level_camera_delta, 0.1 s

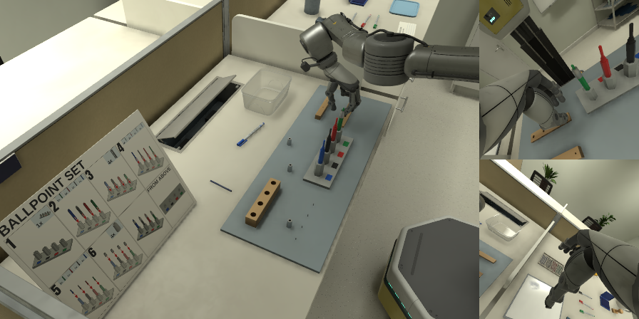R 478 448 1380, 0 100 0, -89 0 46, 104, tips 9 -10 133, 25 112 135, 7 113 135, -11 113 131. L 323 775 1054, 4 100 -3, -89 5 45, 24, tips 15 -31 134, 26 -70 135, 7 -71 135, -11 -43 71. Base. Camera 865, 0 69 73, 100 -1 0

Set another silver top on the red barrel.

R500500499500500500500 L467480485501464500501t500500500i499499499m501499500r500500500 B500500500
